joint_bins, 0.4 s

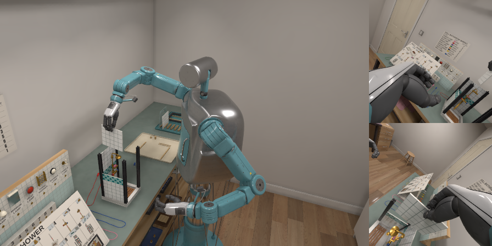R joints 109 36 -95 101 95 -51 13, 492 -48 446, 4 6 -100, 58 81 8, 0, tips 15 41 125, 21 55 125, 4 55 125. L joints -41 12 42 125 108 -57 4, 269 316 281, 36 -89 -26, -93 -38 0, 31, tips 15 -23 125, 21 -70 125, 4 -70 125. Torso joints 426. Base. Camera 395 1213 1125, -19 -87 -46, -98 19 6

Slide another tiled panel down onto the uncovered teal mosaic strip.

128 128 128 127 128 128 127 0 128 128 128 128 128 128 128 128 128 128 128 128 128 127 128 128 83 128 128 128 128 128 128 128 128 128 128 134 148 144
